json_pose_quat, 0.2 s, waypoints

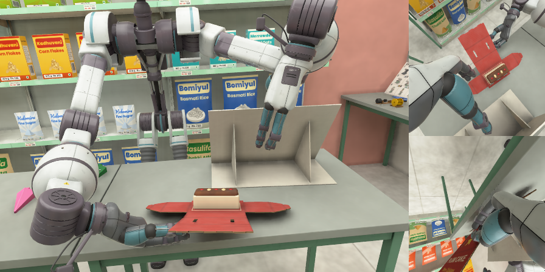R 825 128 71, 11 99 3, -64 9 -76, 3, tips 21 46 153, 30 70 154, 6 70 155. L 675 365 273, -61 -8 -79, -77 31 56, 119, tips 21 14 152, 30 -130 154, 6 -130 154. Base. Camera 1286 174 463, -94 4 -34, 7 100 -6
{"right": {"position": [0.825, 0.128, 0.071], "rotation": [0.687, -0.639, 0.275, 0.212], "gripper": 0.003, "thumb": [0.021, 0.046, 0.153], "index": [0.030, 0.070, 0.154], "middle": [0.006, 0.070, 0.155]}, "left": {"position": [0.675, 0.365, 0.273], "rotation": [0.282, 0.564, -0.759, -0.160], "gripper": 0.119, "thumb": [0.021, 0.014, 0.152], "index": [0.030, -0.130, 0.154], "middle": [0.006, -0.130, 0.154]}, "base": [0.000, 0.000, 0.000]}

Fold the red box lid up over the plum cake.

{"right": {"position": [0.825, 0.127, 0.072], "gripper": 0.004, "middle": [0.005, 0.071, 0.154]}, "left": {"position": [0.678, 0.367, 0.266], "rotation": [0.292, 0.558, -0.759, -0.167]}}
